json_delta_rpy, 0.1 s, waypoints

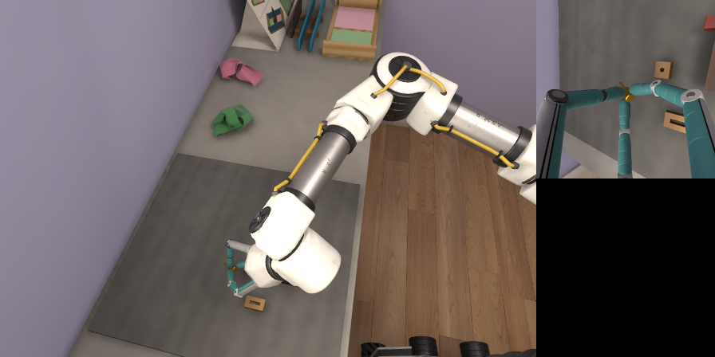R 683 -134 93, 53 -26 -81, -64 51 -58, 9, tips 0 -8 198, 12 6 199, -10 5 199. Camera 548 173 846, 9 -59 -80, -99 -10 -3

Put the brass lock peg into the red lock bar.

{"arm": {"position": {"x": -18.4, "y": -15.7, "z": 11.7}, "rotation": {"roll": 8.7, "pitch": 8.6, "yaw": -4.6}, "grip": 0.00, "thumb": {"thumb_x": 0.0, "thumb_y": 1.0, "thumb_z": -0.6}, "index": {"index_x": -9.9, "index_y": -2.8, "index_z": -2.7}, "middle": {"middle_x": 9.9, "middle_y": -1.3, "middle_z": -3.0}}}
